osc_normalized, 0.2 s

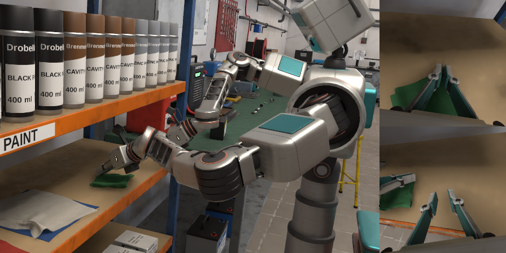R 633 129 973, 78 22 -59, 28 -96 0, 27. L 720 269 941, 77 -28 -57, -34 -94 0, 6. Camera 71 1442 1424, 28 -93 -23, -95 -31 9

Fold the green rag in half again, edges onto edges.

[0.000, 0.000, 0.000, 0.000, 0.000, 0.000, 0.62, -0.004, -0.013, -0.003, 0.001, 0.008, 0.000, 0.93]
